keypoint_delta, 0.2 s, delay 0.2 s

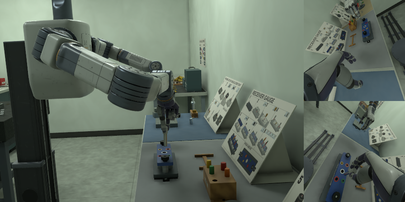R 34 309 1216, -1 100 0, 19 0 98, 12, tips 15 34 124, 24 59 125, 6 61 125, -10 43 56, -22 42 51. L 46 312 1614, 0 100 0, -41 0 91, 68, tips 15 -5 124, 23 -88 125, 6 -88 125, -10 -40 65, -22 -39 59. Base. Camera 475, -1 16 99, 100 5 0

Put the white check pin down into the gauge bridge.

R494523515502501513497500491t502515495i498493498m500492497r500500500l500500500 L500500500502500495498499504t500500500i500500500m500500500r500500500l500500499
